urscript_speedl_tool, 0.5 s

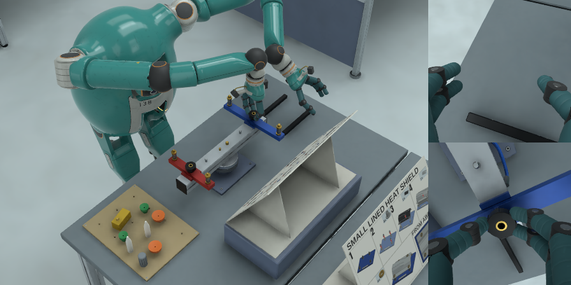R 98 1403 1459, -1 100 0, -43 -1 90, 23, tips 0 -20 145, 12 19 146, -12 21 146. L 333 1459 1573, 67 67 -33, -46 1 -89, 90, tips 0 54 146, 12 -53 147, -12 -53 146. Base. Camera 1560, -2 73 69, 100 3 0

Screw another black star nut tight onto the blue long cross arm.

speedl(in_tool([0.003, 0.001, 0.000, 0.01, -0.01, 1.96]), a=5) # right
rq_move(238) # right
set_thumb([0.000, 0.000, 0.000]) # right
set_index([0.000, 0.000, 0.000]) # right
set_middle([0.000, 0.000, 0.000]) # right
speedl(in_tool([0.000, 0.000, 0.000, 0.00, 0.00, 0.00]), a=5) # left
rq_move(73) # left
set_thumb([0.000, 0.000, 0.000]) # left
set_index([0.000, 0.000, 0.000]) # left
set_middle([0.000, 0.000, 0.000]) # left
set_base([0.000, 0.000, 0.000])
